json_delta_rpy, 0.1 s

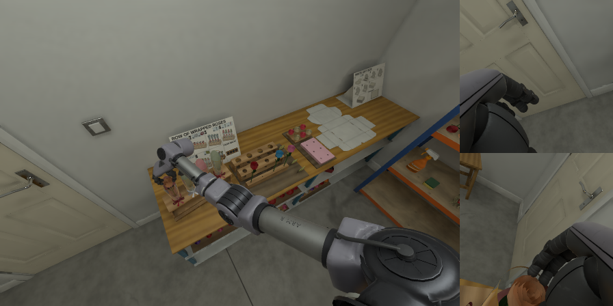R 690 -159 305, 1 2 -100, 61 79 2, 37, tips 15 20 124, 23 73 126, 5 71 125, -12 42 59, -27 39 54. L 476 359 333, 0 0 -100, -100 0 0, 96, tips 15 12 123, 26 -105 124, 5 -106 125, -16 -106 122, -40 -102 103. Base. Head -48 52. Camera 210 -56 1024, 41 -46 -79, -74 -67 0

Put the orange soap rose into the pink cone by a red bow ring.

{"right": {"grip": 0.24, "thumb": {"thumb_x": -0.3, "thumb_y": -1.5, "thumb_z": 0.5}, "index": {"index_x": -0.1, "index_y": 1.2, "index_z": 1.0}}}
